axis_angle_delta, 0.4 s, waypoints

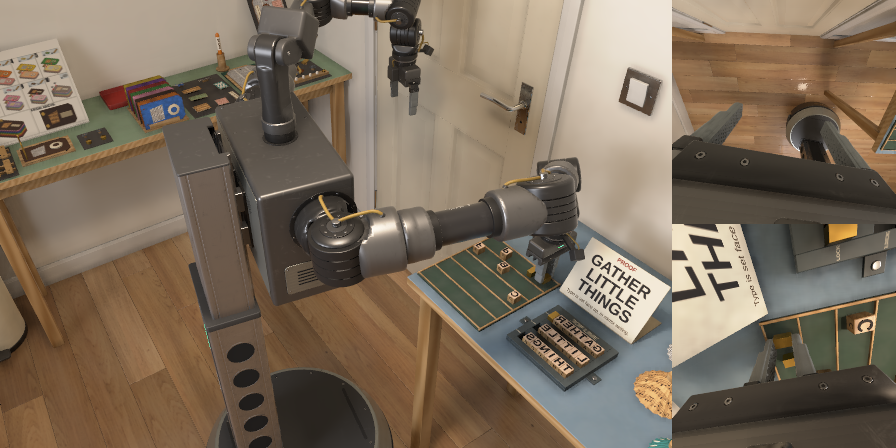R 619 -169 27, 0 0 -100, -98 -19 0, 23. L 524 426 225, 0 0 -100, 0 -100 0, 110. Base. Camera -189 -1001 1070, 25 73 -63, 93 -36 -4

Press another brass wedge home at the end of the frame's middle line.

right position: -2.0 -2.3 3.6; rotation: 0.04 -0.06 1.00 0.2; gripper: 0.0
left position: -0.1 0.1 0.1
base: 0.0 0.0 0.1
